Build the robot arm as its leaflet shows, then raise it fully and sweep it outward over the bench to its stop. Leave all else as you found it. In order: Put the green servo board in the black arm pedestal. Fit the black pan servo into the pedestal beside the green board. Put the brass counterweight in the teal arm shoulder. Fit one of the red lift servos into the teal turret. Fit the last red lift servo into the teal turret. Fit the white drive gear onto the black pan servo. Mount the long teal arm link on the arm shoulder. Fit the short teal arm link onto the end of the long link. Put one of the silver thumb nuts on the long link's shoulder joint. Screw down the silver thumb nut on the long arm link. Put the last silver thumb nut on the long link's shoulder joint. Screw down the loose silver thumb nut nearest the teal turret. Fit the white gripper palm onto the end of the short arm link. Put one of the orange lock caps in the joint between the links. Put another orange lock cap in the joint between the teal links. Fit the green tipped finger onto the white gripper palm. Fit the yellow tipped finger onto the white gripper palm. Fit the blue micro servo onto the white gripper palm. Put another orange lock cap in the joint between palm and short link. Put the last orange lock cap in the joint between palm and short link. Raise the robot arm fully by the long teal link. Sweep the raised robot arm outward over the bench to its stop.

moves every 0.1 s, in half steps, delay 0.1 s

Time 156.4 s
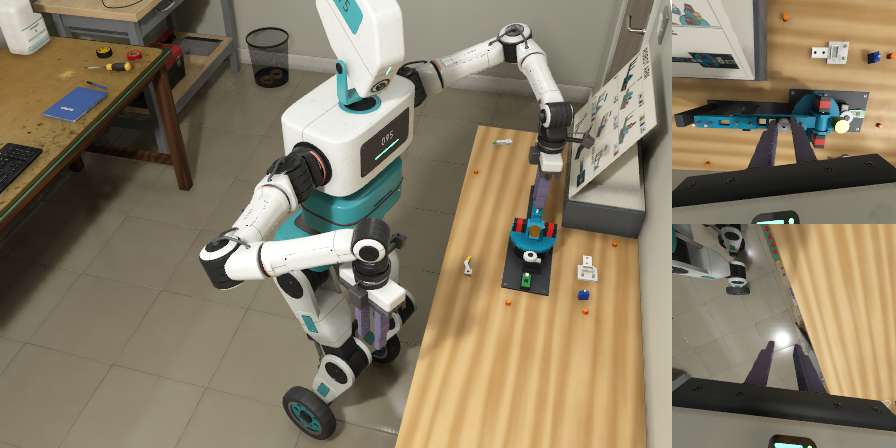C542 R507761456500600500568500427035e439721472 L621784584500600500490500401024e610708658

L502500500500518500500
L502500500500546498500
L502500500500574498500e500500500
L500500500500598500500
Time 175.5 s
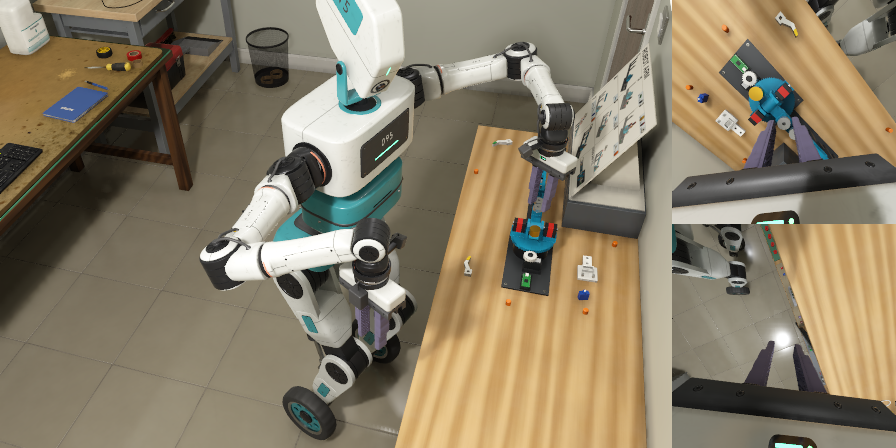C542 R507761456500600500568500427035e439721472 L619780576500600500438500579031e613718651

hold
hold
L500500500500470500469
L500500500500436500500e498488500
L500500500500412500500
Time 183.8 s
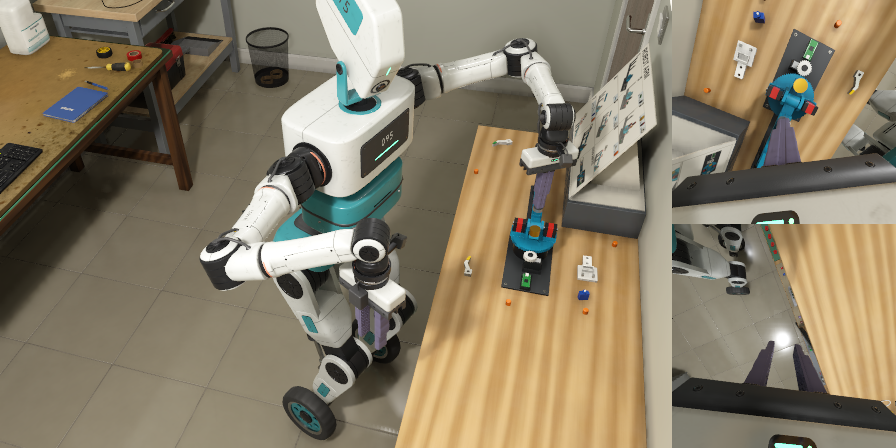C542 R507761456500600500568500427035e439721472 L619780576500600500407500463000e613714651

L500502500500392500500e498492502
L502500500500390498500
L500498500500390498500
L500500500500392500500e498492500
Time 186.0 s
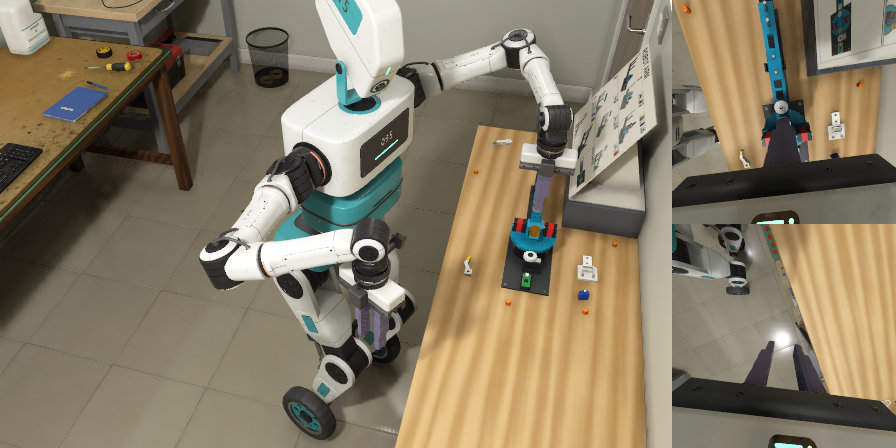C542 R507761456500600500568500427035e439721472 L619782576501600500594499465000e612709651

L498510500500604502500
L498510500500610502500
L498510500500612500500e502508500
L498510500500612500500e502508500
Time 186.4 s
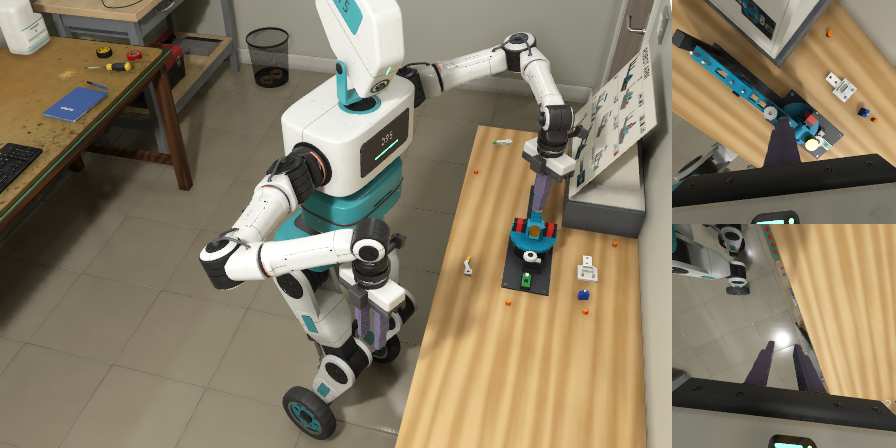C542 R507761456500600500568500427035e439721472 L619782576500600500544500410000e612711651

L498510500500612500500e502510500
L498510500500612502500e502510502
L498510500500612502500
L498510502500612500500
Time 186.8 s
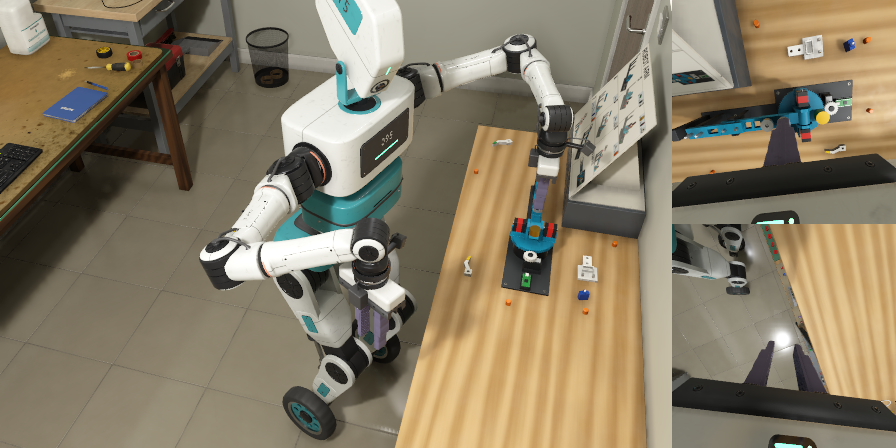C542 R507761456500600500568500427035e439721472 L619782576500600500463500407000e613712651

L500510502500612500500
L500510500500612502500
L500510500500612502500e502508498
L500510500500612500500e500504502
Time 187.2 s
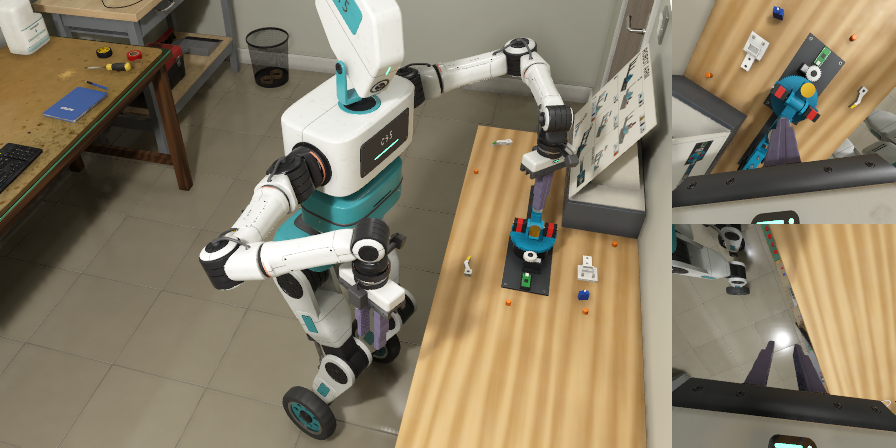C542 R507761456500600500568500427035e439721472 L619782576500600500407500464000e613715651

L500510500500612500500
L500510500500610502500
L500510500500610502500
L500510500500612500500
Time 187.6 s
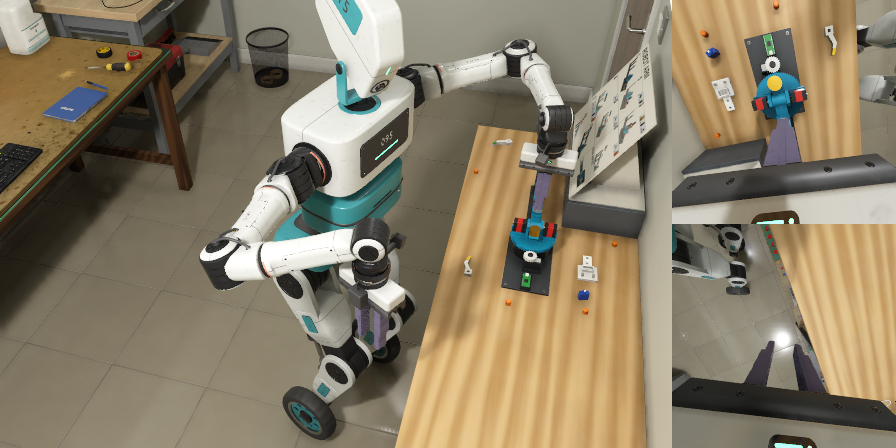C542 R507761456500600500568500427035e439721472 L619782576500600500410500544000e613716651

L500510500500612500500e502508498
L500510500500612500500e500500500
L500510500500612500500
L500510500502612500500
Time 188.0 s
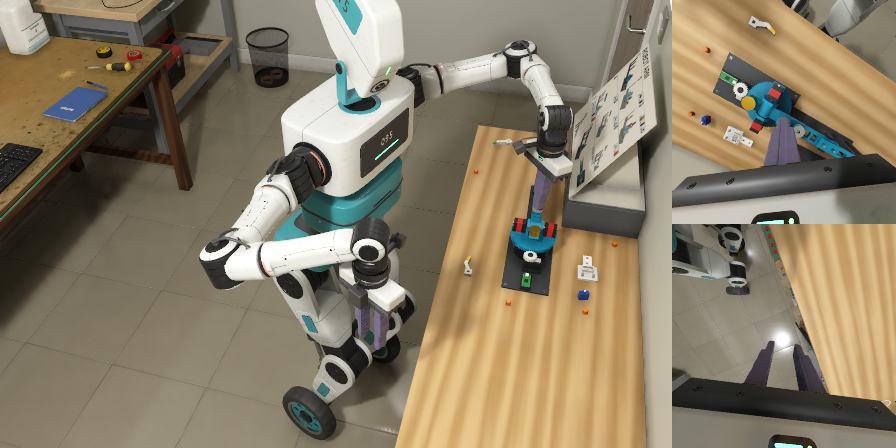C542 R507761456500600500568499427035e439721472 L619782576500600500472500596000e613717651

L500510500502612500500
L500510500500612502500
L500510500500612502500
L500510500500612500500e500504502
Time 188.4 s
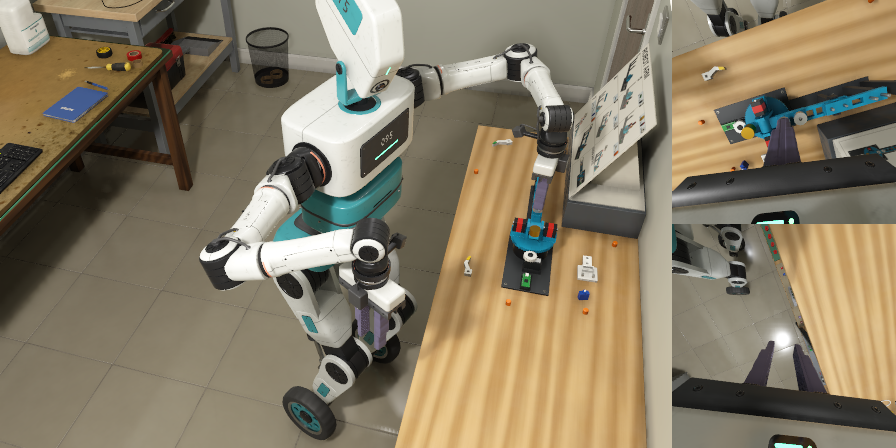C542 R507761456500600500568500427035e439721472 L619782576500600500552500585000e614719651

L500510500500608500500
L500510500500588500500
L500510500500564500500
L500510500500536500500
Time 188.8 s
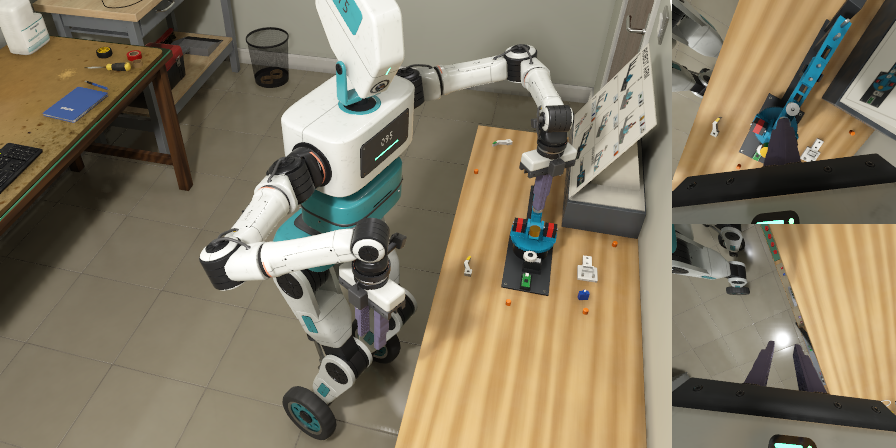C542 R507761456500600500568500427035e439721472 L619782576500600500595500531000e614719651

hold
hold
L502502500
L502494500500496500500
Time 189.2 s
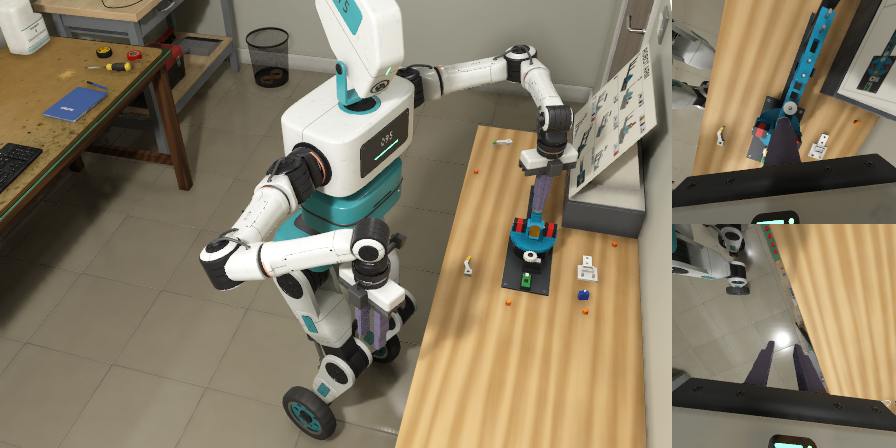C542 R507761456500600500568499427035e439721472 L619782576500600500598500521000e614720651

L502492500500470500500
L500494500500442500500
L500500500500416500500e498490504
L500500500500398500500
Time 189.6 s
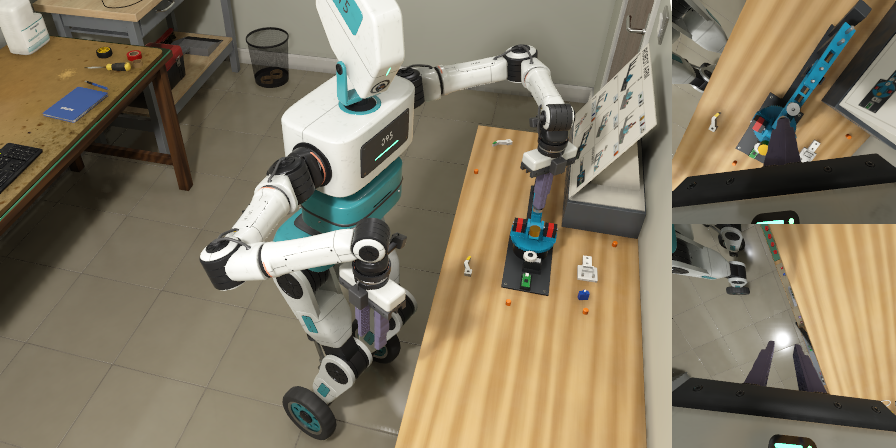C542 R507761456500600500568500427035e439721472 L619781576500600500587500550000e614719651

L500500500500392500500
L500500500500392500500
L500500500500390500500
L500500500500390500500e498490500
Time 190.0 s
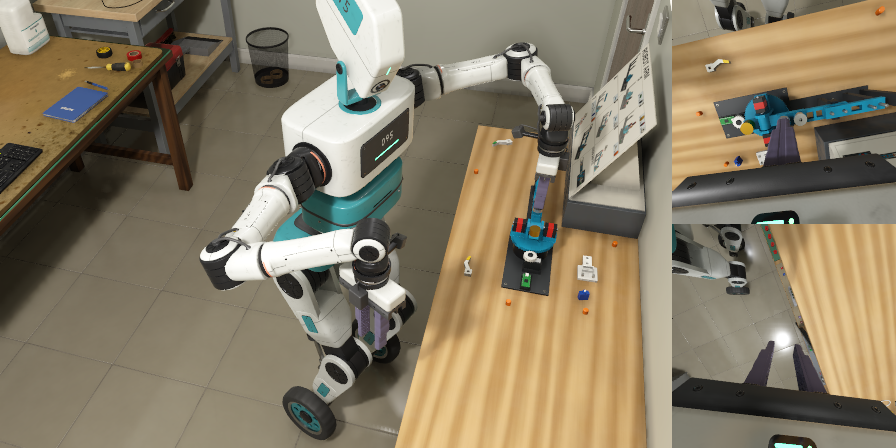C542 R507761456500600500568500427035e439721472 L619781576500600500524500597000e614718651

L500500500500390500500
L500500500500390500500
L500500500500390500500
L498500500500392500500e498490502
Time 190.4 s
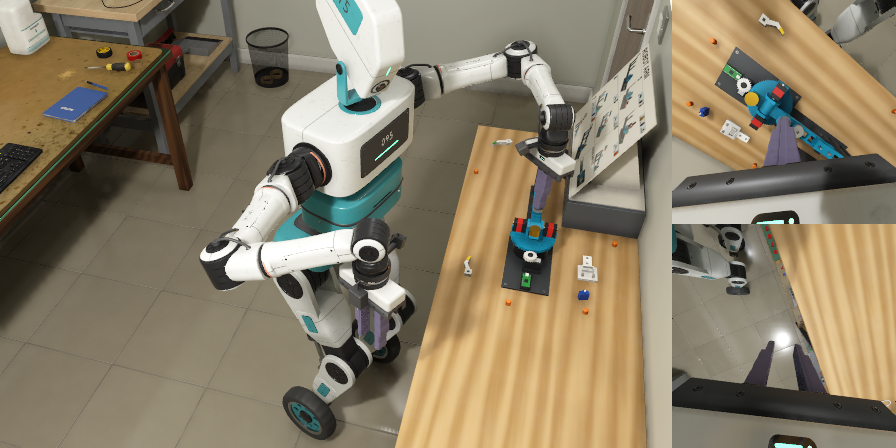C542 R507761456500600500568500427035e439721472 L619781576500600500444500583000e613716651

L498500500500392500500
L500500500500390500500
L500500500500390500500
L500500500500390500500e498492502
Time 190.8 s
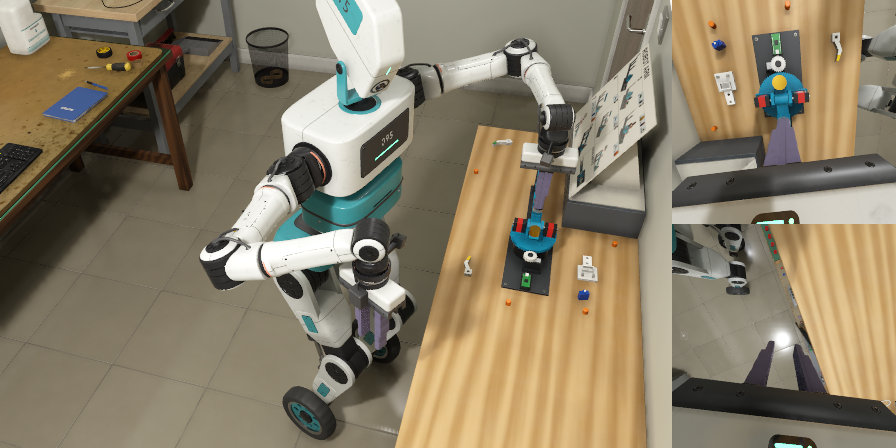C542 R507761456500600500568500427035e439721472 L619781576500600500401500515000e613715651

L500500500500392500500
L500500500500392500500
L500500500500390500500e496486502
L500500502500390498500
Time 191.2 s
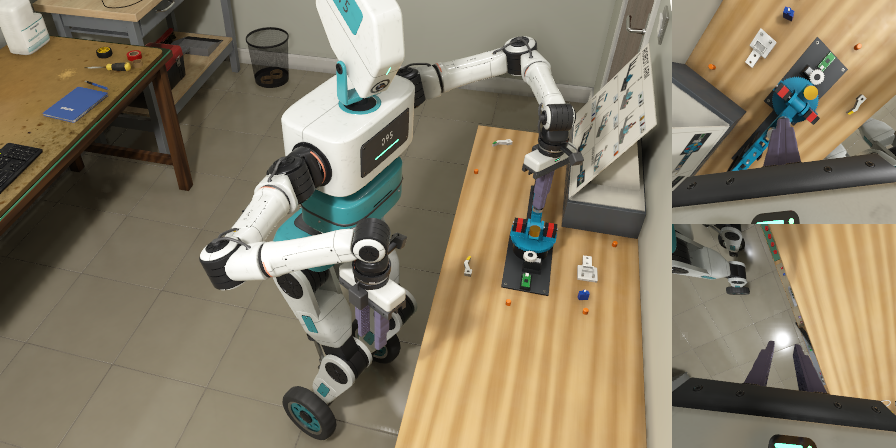C542 R507761456500600500568500427035e439721472 L619781576499600500422499437000e613714651

L500498500500390498500
L500500500500390500500
L500502500500392502500
L500502500500392500500
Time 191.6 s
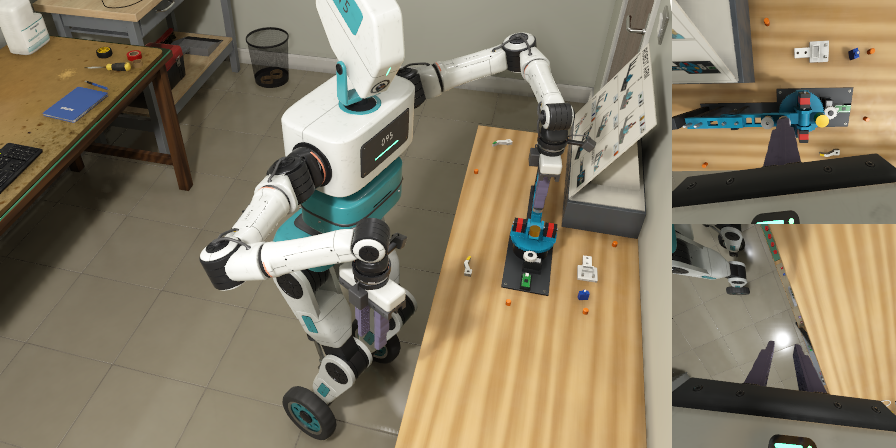C542 R507761456500600500568500427035e439721472 L619781577500600500494500400000e612711652

L500500500500390500500e496484500
L500500500500390500500
L500500498500390500500
L500500498500396500500
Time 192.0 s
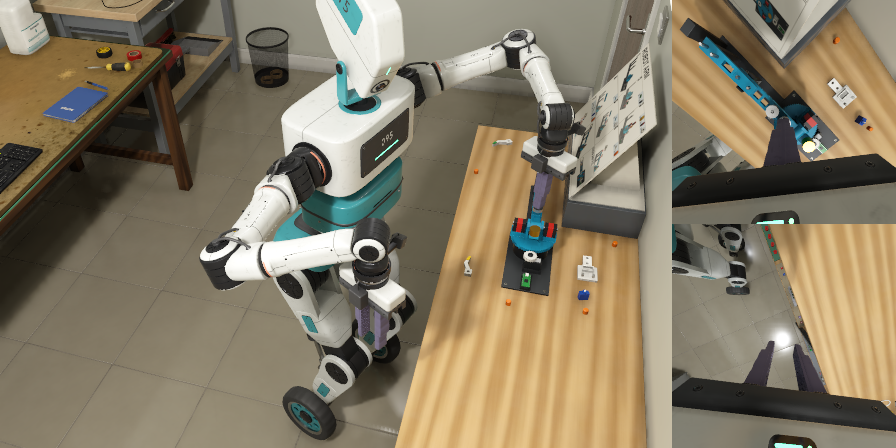C542 R507761456500600500568500427035e439721472 L619781577500600500570500428000e612709652

L500500500500414500500
L500500500500438500500
L500506500500466500500
L500510500
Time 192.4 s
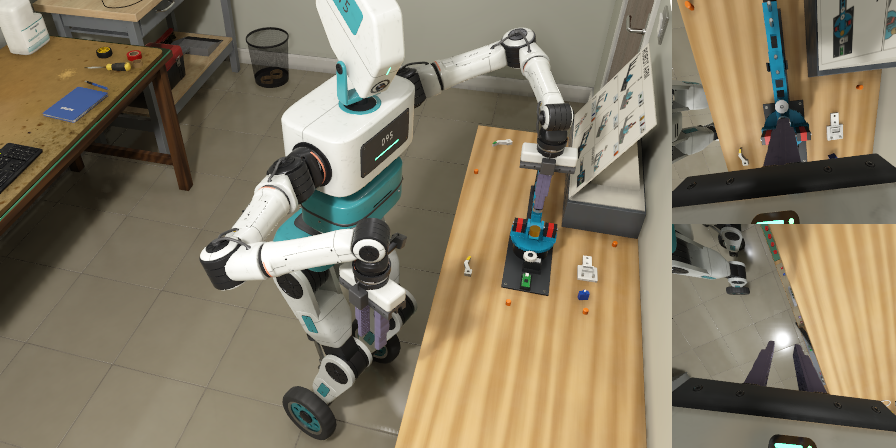C542 R507761456500600500568500427035e439721472 L619781576501600499597499477000e611708651

L500512500
L500510500
hold
hold
L500510500500530502500
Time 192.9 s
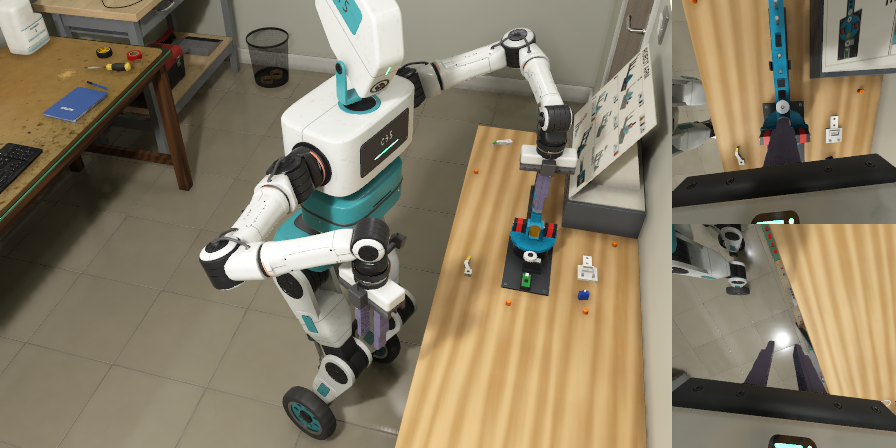C542 R507761456500600500568499427035e439721472 L619782576501600500598499480000e611708651

L500510500500564500500
L500510500500588500500e502506500
L500510502500604500500e502508500
L500510502500610500500e502510502
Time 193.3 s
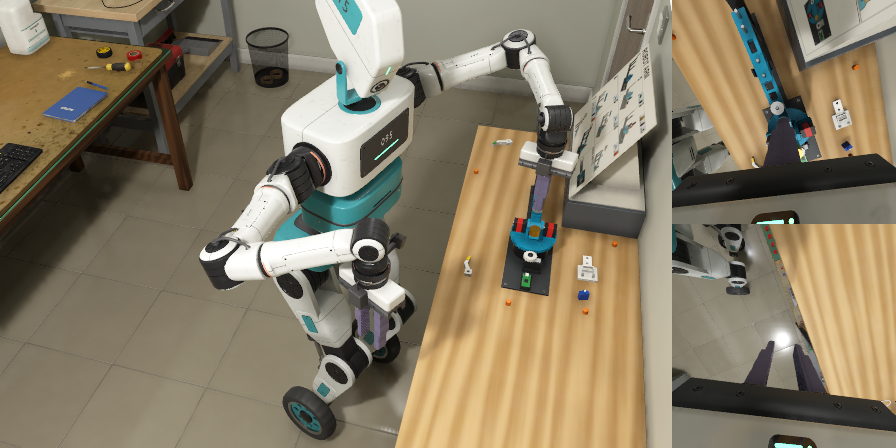C542 R507761456500600500568499427035e439721472 L619782576500600500582500443000e612709651

L500510502500612500500e502512502
L500510502500612500500e502510502
L502510500500612500500
L502510502500612500500
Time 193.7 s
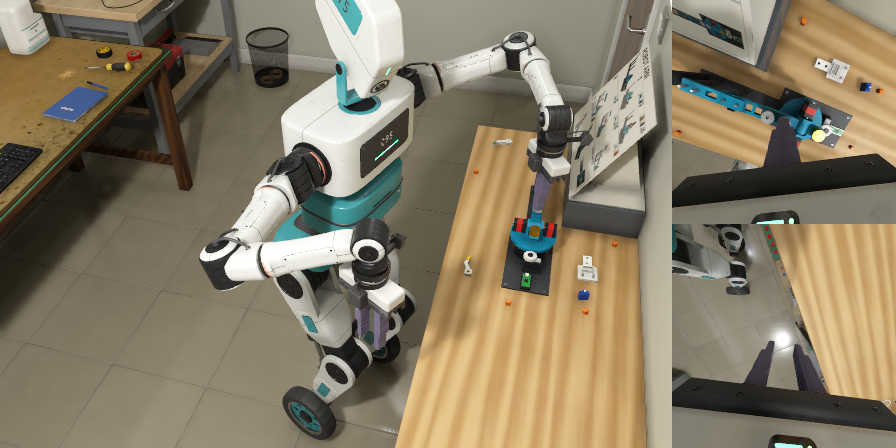C542 R507761456500600500568500427035e439721472 L619782576500600500514500401000e612710651

L502510502500612500500
L502510500500610500500
L502510500500610500500
L502510500500612500500e502508500
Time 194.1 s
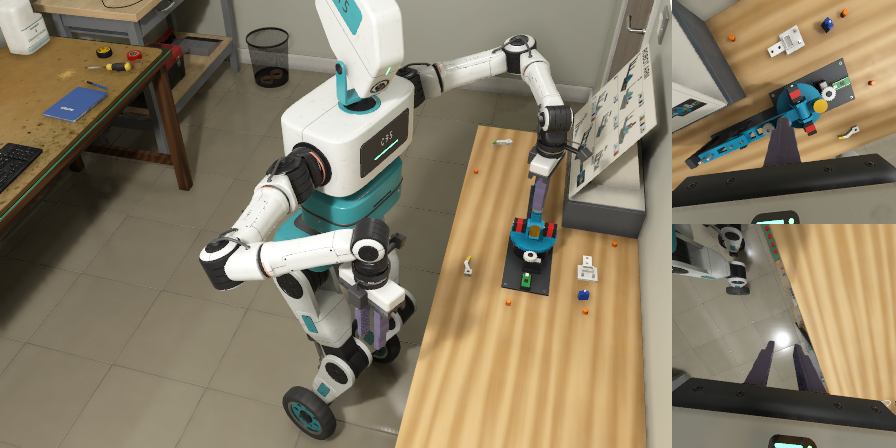C542 R507761456500600500568499427035e439721472 L619782576500600500437500423000e613713651

L502510500500612500500e500502502
L502510500500612500500
L502510500500612502500
L502510500500612502500
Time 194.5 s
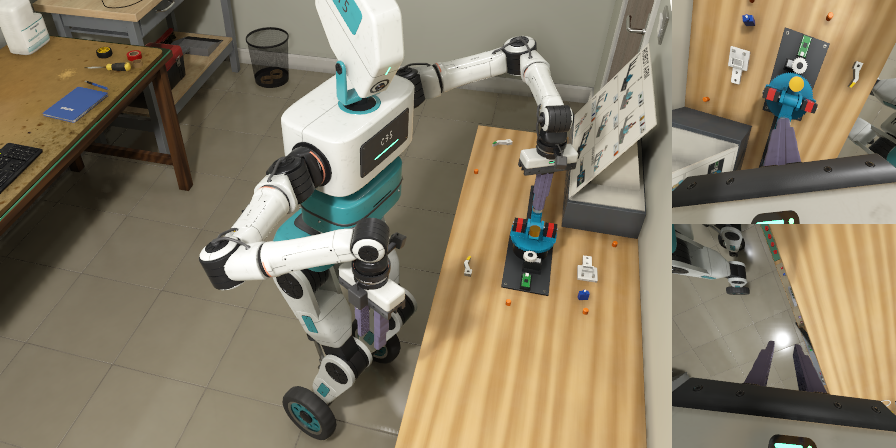C542 R507761456500600500568500427035e439721472 L619782576500600500400500495000e613714651

L500510500500612500500
L500510500500612500500
L500510500500612500500e500502502
L500510500500610500500
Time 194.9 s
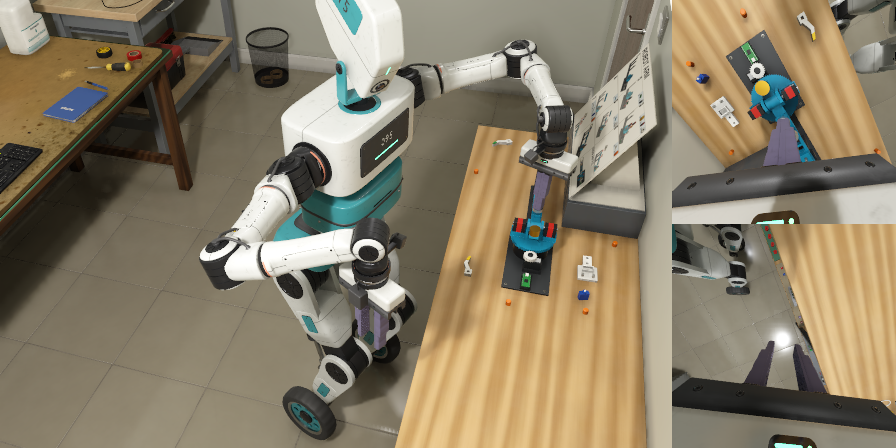C542 R507761456500600500568500427035e439721472 L619782576500600500429500570000e613716651

L500510500502610500500
L500510500502612502500
L500510500500612502500
L500510500500612500500
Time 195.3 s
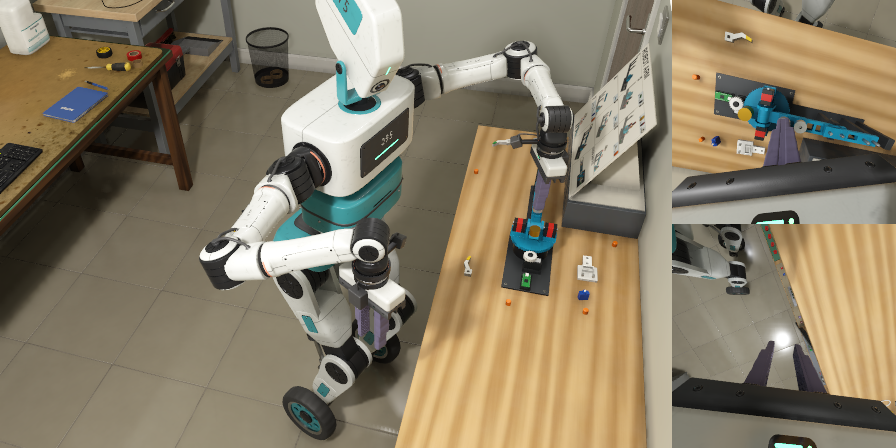C542 R507761456500600500568500427035e439721472 L619782576500600500503500600000e614717651

L500510500500612500500e500504502
L500510500502612500500
L500510500500608500500
L500510502500588500500
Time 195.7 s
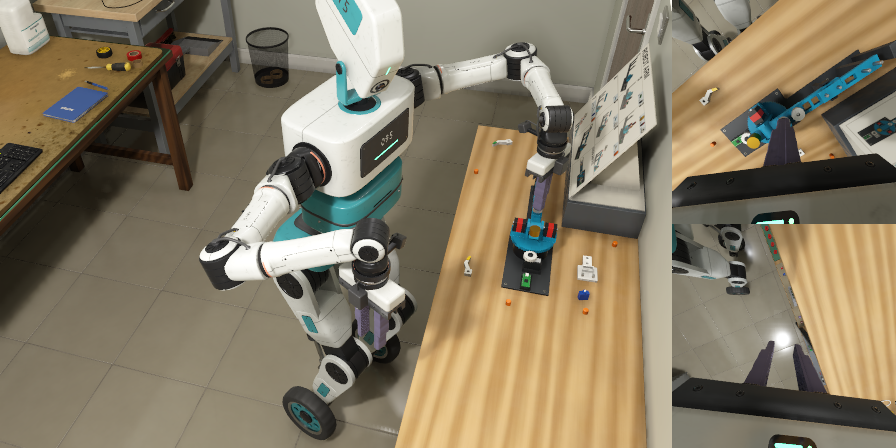C542 R507761456500600500568500427035e439721472 L619782576500600500576500565000e614718651

L500510502500564500500
L500510502502536500500
hold
L500510502500504500500
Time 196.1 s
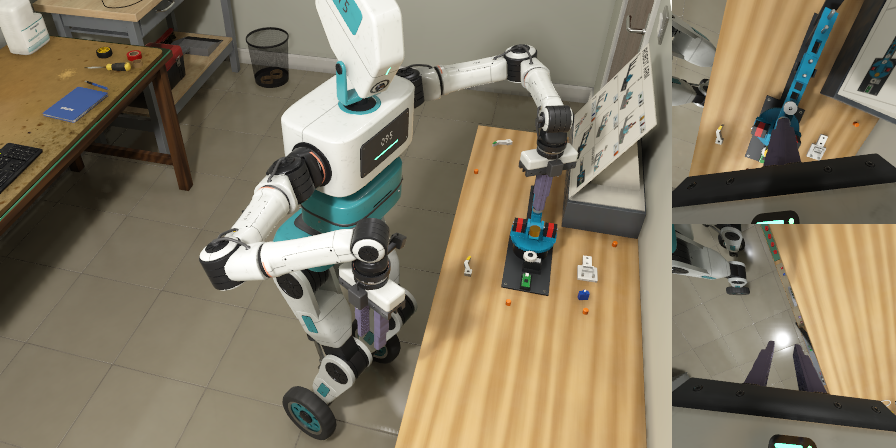C542 R507761456500600500568500427035e439721472 L619782576500600500597500522000e614719651

hold
hold
L500502502
L500494502500496500500
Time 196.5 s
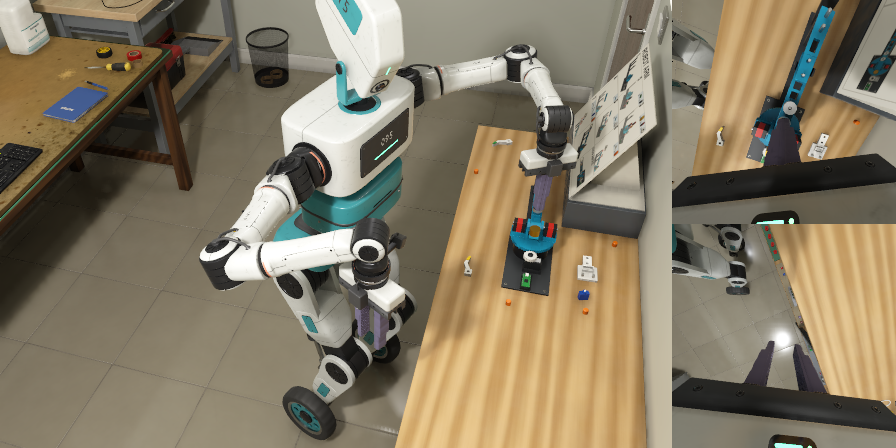C542 R507761456500600500568500427035e439721472 L619782576500600500598500521000e614719651

L500492500500470500500
L500494500500440500500e498488500
L500500500500416500500
L500500500500400500500
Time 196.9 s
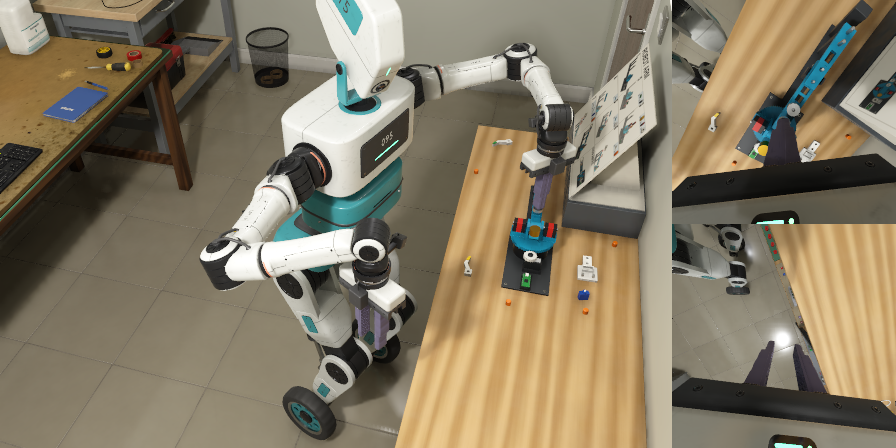C542 R507761456500600500568500427035e439721472 L619781577500600500587500550000e614718651

L500500500500392500500
L500500500500390500500
L500500498500390500500e498488502
L500500498500390500500
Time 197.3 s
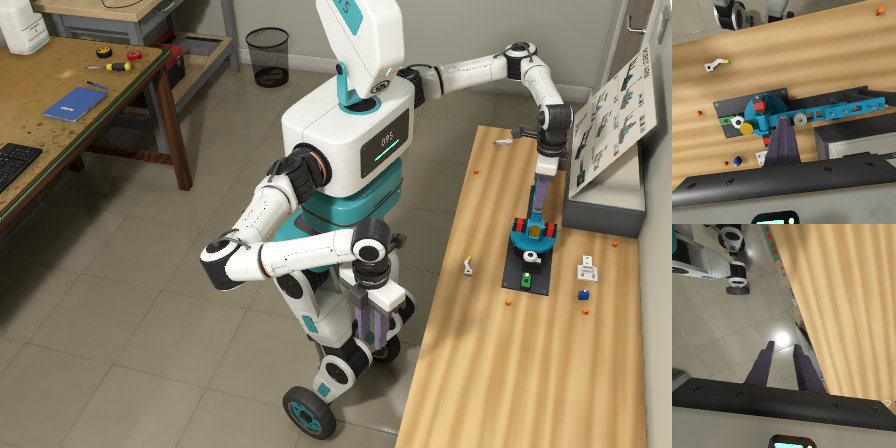C542 R508761456500600500568500427035e439721472 L619781576500600500523499597000e613718651

L500498500500390500500
L500500500500390500500
L500500500498392500500
L500502500498392500500e498490502
